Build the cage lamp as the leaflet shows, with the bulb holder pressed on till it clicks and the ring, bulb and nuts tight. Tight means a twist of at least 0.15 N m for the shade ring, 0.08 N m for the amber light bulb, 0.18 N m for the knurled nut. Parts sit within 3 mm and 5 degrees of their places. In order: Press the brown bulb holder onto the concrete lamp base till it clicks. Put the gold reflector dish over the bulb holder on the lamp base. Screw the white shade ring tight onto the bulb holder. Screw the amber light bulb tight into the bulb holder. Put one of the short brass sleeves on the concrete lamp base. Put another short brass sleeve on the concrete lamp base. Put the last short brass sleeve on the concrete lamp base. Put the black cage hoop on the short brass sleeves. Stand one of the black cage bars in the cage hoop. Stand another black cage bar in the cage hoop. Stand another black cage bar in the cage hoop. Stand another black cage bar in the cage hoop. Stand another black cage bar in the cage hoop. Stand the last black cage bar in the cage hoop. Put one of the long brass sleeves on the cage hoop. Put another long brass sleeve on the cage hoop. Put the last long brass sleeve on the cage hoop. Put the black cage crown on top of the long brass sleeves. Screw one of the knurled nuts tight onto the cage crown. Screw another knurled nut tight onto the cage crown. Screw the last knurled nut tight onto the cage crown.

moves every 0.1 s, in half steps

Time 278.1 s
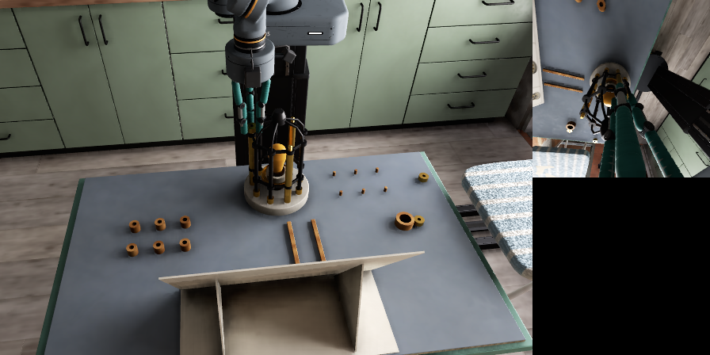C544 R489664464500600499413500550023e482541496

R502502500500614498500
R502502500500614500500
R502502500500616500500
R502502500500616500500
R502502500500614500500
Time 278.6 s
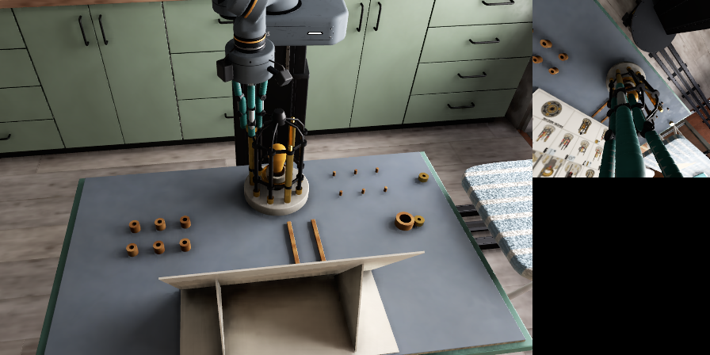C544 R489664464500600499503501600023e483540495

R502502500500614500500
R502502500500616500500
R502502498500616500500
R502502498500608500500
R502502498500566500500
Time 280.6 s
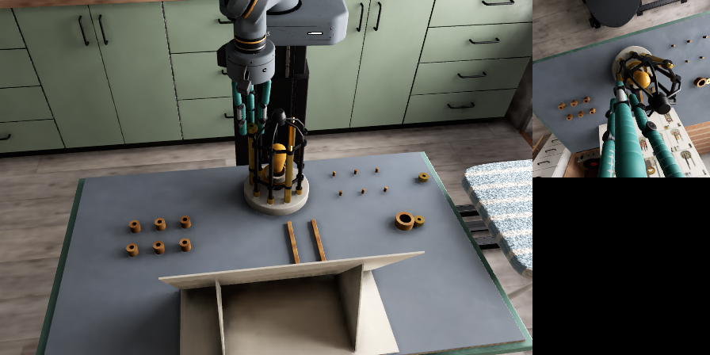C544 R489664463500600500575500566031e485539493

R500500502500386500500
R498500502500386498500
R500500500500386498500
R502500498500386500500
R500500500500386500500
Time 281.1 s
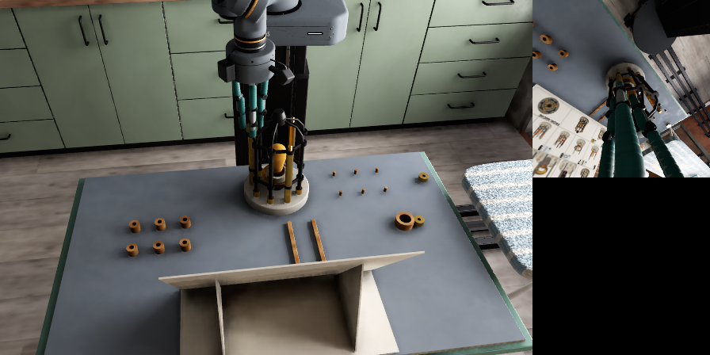C544 R489664464500600499477501597031e483541495

R500500500500386500500
R500500500500386500500
R500500500500384500500
R500500500500384500500
R498500500502386500500
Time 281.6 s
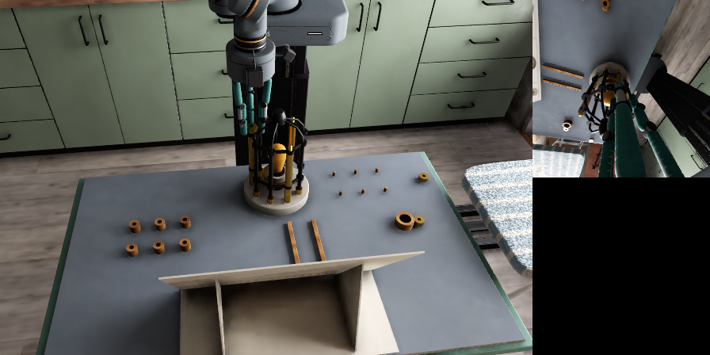C544 R489664464500600499403500525031e482541496

R500500500502386500500
R500502498500386500500
R500502500500386500500
R500500500500386500500
R500498500500386500500
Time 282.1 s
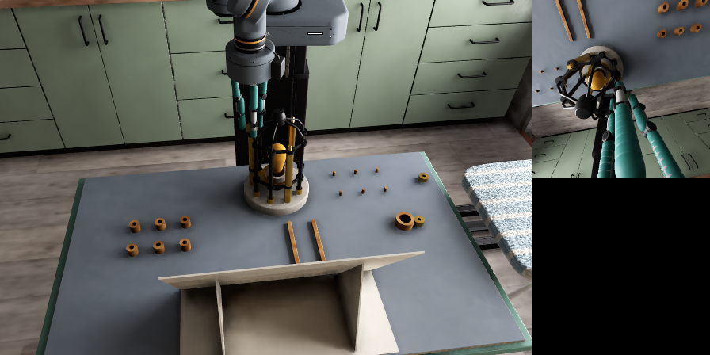C544 R489664464500600499432500427031e481542497

R500500500500384500500
R500500500500384500500
R500500500500386500500
R500500500500386500500
R500500500500386500500
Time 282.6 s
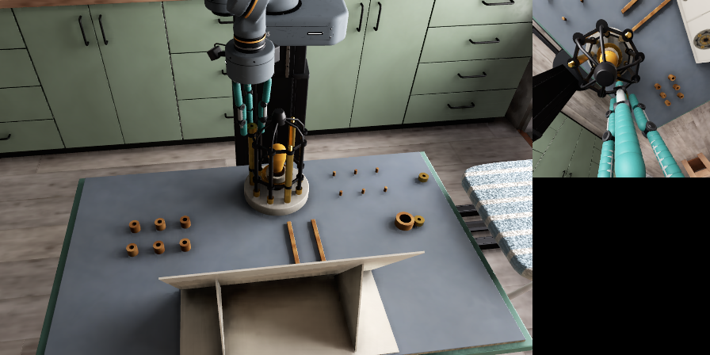C544 R489664464501600499533499406031e480542497

R500500500500386500500
R500500500500386500500
R500500500500394500488
R500500500500434500500
R500500500498476500500
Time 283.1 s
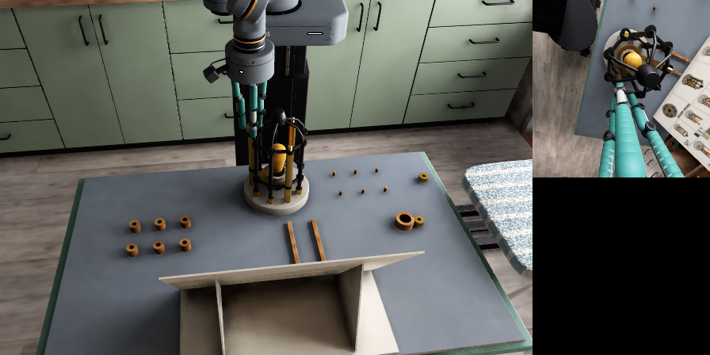C544 R489664464501600500595499470025e480543497

hold
R500500498500500500500
hold
R500500498500508500494
R500500498500550500500e497502505
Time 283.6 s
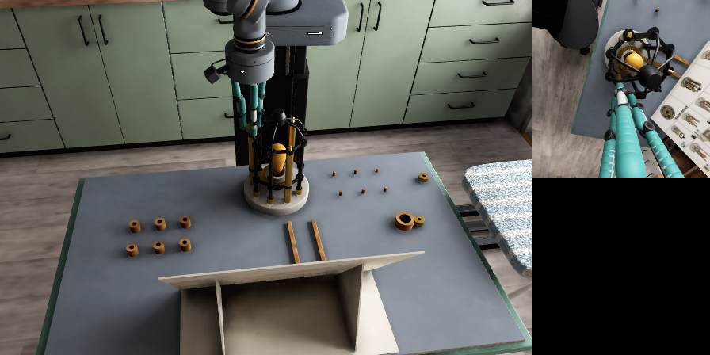C544 R489664464500600499595499470023e480543498

R500502498500594500500
R500502498500612500500
R500502498500616500500
R500502498500618500500
R500502498500618500500
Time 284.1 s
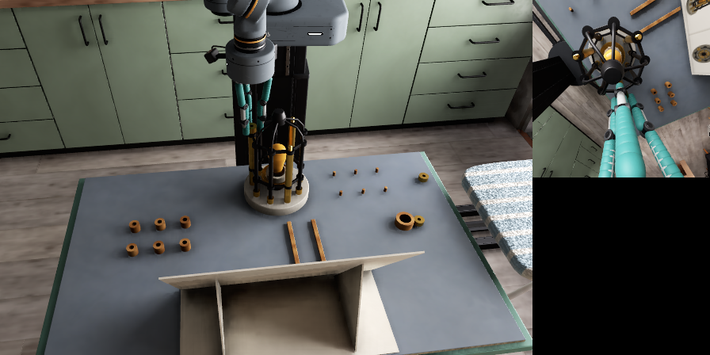C544 R489664464500600499526499403023e480543497

R500502498500616500500
R500502498500616500500
R500502498500616500500
R500502500500618500500
R500502500500618500500e498502500
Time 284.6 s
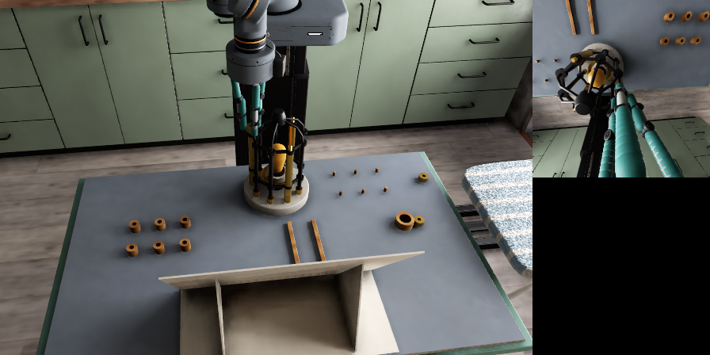C544 R489664464500600499426499433023e481542496

R500502500500616498500
R500502500500616498500
R500502500500618500500
R500502500500618500500
R500502500500616500500
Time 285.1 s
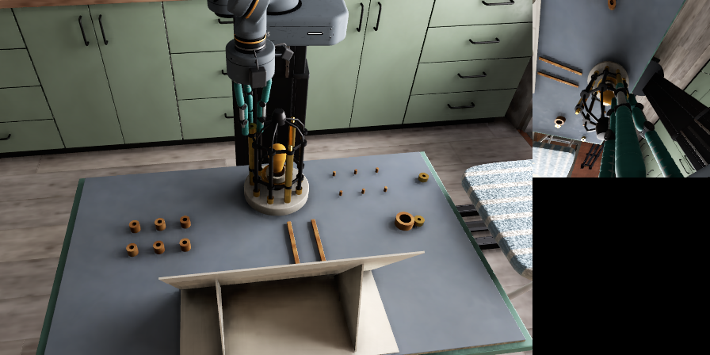C544 R489664464500600499403500526023e481541496

R500502500500616500500
R500502500500616498500
R500502500500618498500
R500502500500618500500
R502502500500616500500
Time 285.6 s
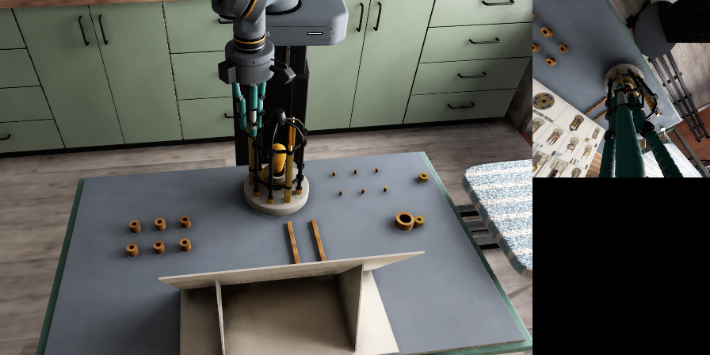C544 R489664464500600499490501599023e483541495

R502502500500616500500
R502502500500616500500
R502502500500616500500
R502502500500618500500
R502502500500610500500e502500498
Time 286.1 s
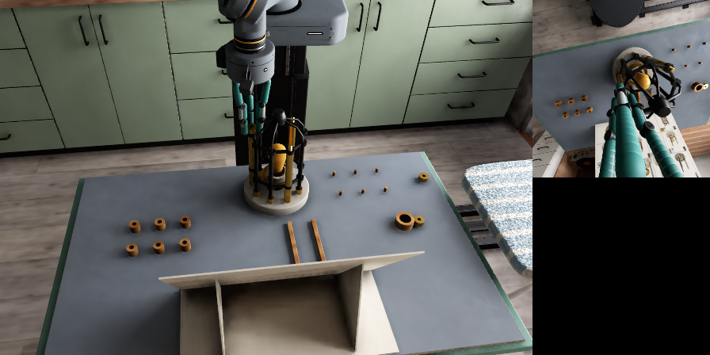C544 R489664464500600499584501554023e485540493

R502502500500568500500
R502502500500524498500
hold
hold
R502502500500498500514
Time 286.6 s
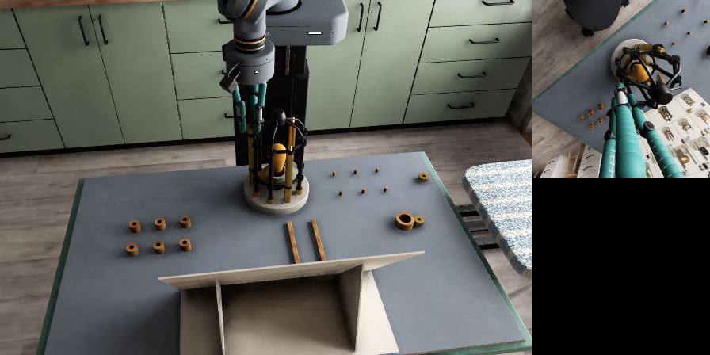C544 R489664464500600499597500526023e485540494

R502502500500498500507
hold
hold
R498498500500492500500
R500498500500454500500
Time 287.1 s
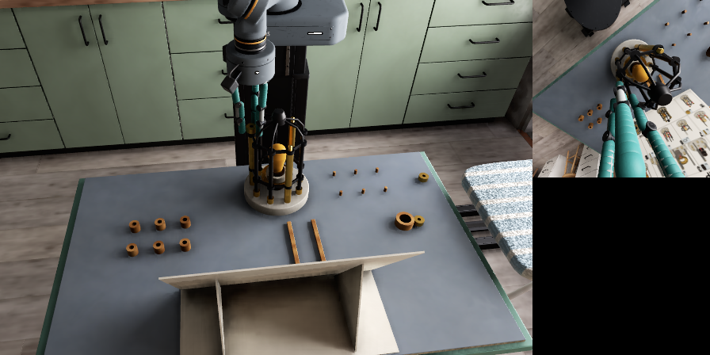C544 R489665464500600499596500527031e485540493

R500498500500414500500
R500500500500396500500
R500500500500392500500
R500500500500390500500
R500500500500392500500
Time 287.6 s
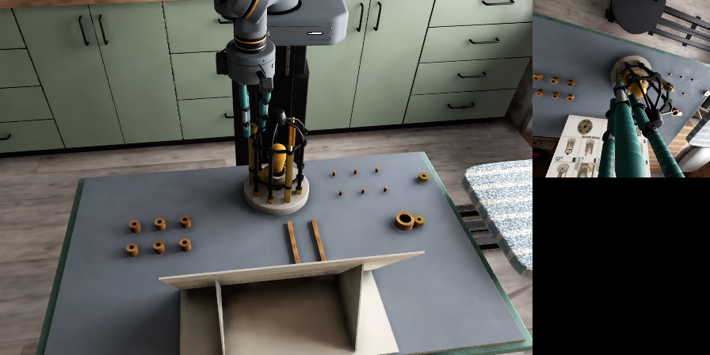C544 R489664464500600499544501590031e484540494

R500500500500392500500
R500500498500392500500
R500500500500392500500
R500500500502392500500
R500500500502390500500
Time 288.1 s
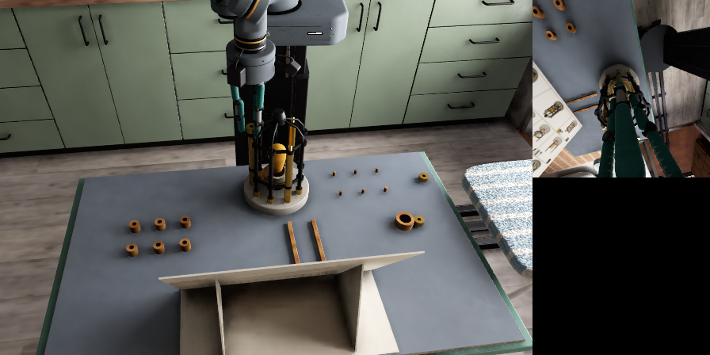C544 R489664464500600499438500578031e483541495

R500500500500390498500
R498500500500392498500
R498500500500392500500
R500500500500392500500
R502500500500392500500
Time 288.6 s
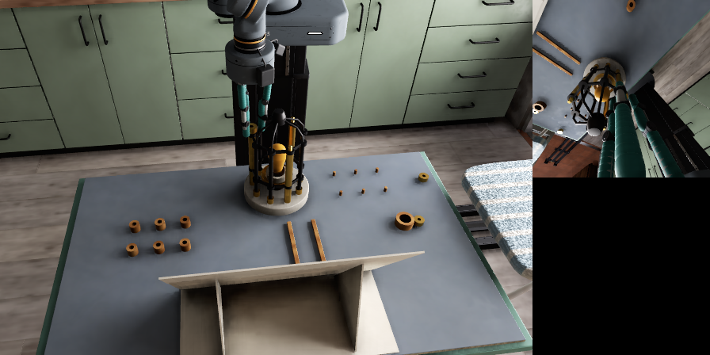C544 R489664464500600499401500487031e481541496

R500500500500390500500
R500500500500390500500
R500500500500392500500
R500500500500392500500e494506508
R500500498500392500500
